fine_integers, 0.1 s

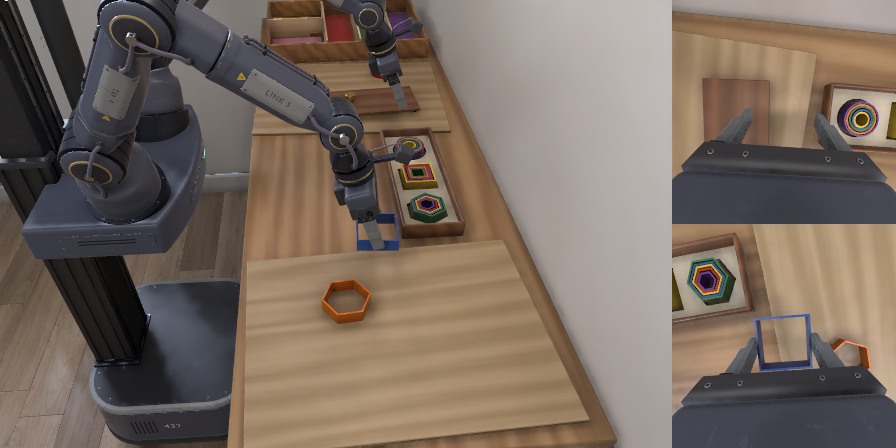R 543 -301 87, 30 -2 -95, -7 -100 0, 74. L 656 181 85, 36 1 -93, 1 -100 0, 89. Base. Camera 435 -1019 750, 4 74 -67, 100 -6 -1
54320,-30107,8663,30929,-1020,4695,7428,65623,18062,8508,-30850,-88,-5663,8928,0,0,0

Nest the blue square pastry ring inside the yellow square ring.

57004,-25484,8673,30944,-751,4819,6927,65516,23933,8830,-30723,-1288,-5344,8928,3,4,1
